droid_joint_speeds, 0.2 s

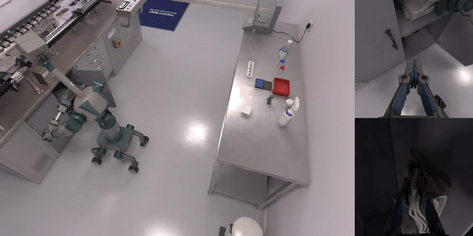R joints 47 24 1 66 47 -26 62, 758 -438 458, 90 2 -43, -43 -2 -90, 10. L joints 84 13 -77 123 -156 85 -123, 496 -120 637, 56 -45 -69, -62 -78 1, 0. Torso joints 57. Base. Camera -875 923 2213, 13 -57 -81, -98 -21 0

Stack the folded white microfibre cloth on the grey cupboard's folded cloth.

[-0.01, 0.00, 0.02, 0.04, -0.02, -0.03, 0.03, 0.73, 0.00, 0.00, 0.00, 0.00, 0.00, 0.00, 0.00, 1.00, 0.000, 0.000, 0.000, 0.00]
